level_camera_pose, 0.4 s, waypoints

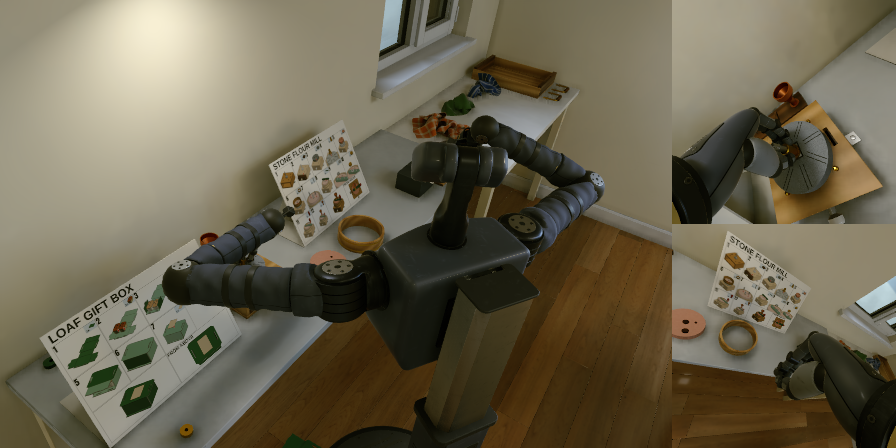R 358 817 1323, 0 100 0, -57 0 82, 0, tips 13 39 123, 21 48 125, 4 49 125, -12 51 122, -27 53 110. L -196 1032 1149, -4 100 -2, 82 2 -58, 10, tips 16 -33 124, 23 -59 125, 6 -58 126, -10 -43 56, -22 -42 51. Base. Camera 1954, 4 61 79, 100 -7 0
R590704581500600500443500582000t500500500i500500500m500500500r500500500l500500500 L451758537496600498582502442010t500500500i500500500m500500500r500500500l500500500 B500500500

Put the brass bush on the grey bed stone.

Rt500502499i500503500m500499500l500501500 L451758537496600498582502442012t500502500i500498500m500498500
